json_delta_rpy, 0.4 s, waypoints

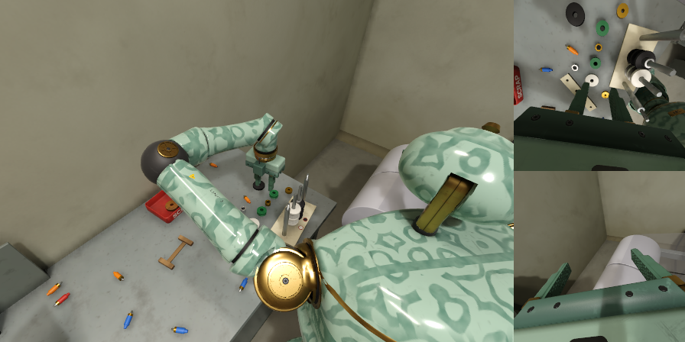R 520 -341 1007, 92 -20 -34, -21 -98 2, 110. L 463 222 975, -2 -1 -100, -60 -80 1, 37. Base. Camera -115 312 1594, 72 -8 -69, -11 -99 1

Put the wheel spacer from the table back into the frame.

{"right": {"position": {"x": -0.1, "y": 0.0, "z": 0.1}, "rotation": {"roll": -0.1, "pitch": -0.1, "yaw": 0.0}}, "left": {"position": {"x": 29.6, "y": 63.7, "z": -83.9}, "rotation": {"roll": 0.4, "pitch": -0.4, "yaw": 0.3}}, "base": {"forward": 0.1, "left": 0.1, "turn_left": 0.0}}
